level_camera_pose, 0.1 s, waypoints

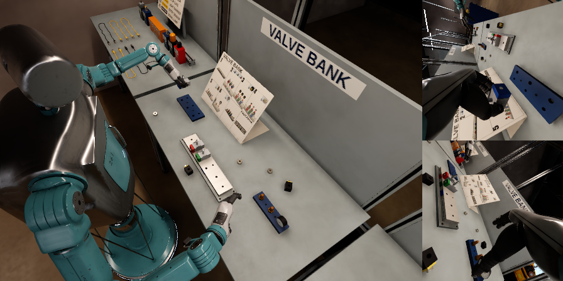R 78 804 296, 44 84 31, 23 -44 87, 96, tips 15 -12 123, 21 106 124, 4 106 125. L -148 811 1021, 50 81 29, -49 0 87, 27, tips 15 -26 124, 24 -68 125, 6 -68 126. Base. Camera 977, 0 79 61, 100 0 0
R520701324544584531523456587096t500500500i500500500m500500500 L463703505550581529451500587027t500500500i500500500m500500500 B500500500

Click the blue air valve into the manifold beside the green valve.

R520701324543585531523457587096 L470698482550582529450500587013t504462483i497519494m499520492
